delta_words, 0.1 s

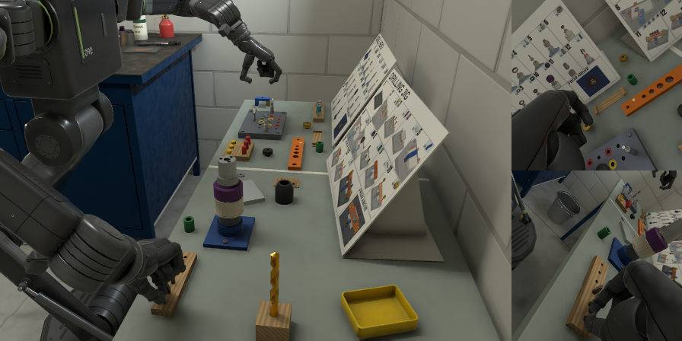R -160 498 529, 21 97 10, 13 -12 98, 0, tips 15 39 124, 16 56 125, 7 44 67, -10 40 59, -21 40 54. L 11 362 1261, 0 100 0, -99 0 14, 33, tips 15 -14 108, 16 -80 109, 6 -44 74, -10 -41 66, -22 -40 60. Base. Camera 1334, 0 46 89, 100 1 0

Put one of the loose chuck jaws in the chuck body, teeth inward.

R right 3 up 31 away 4 cw 2t501507498i501494498m500500499r500501499l500500499 L right 0 tipaway 0 open 1t500500500i500500500m500500500r500500499l500500500 B500500500
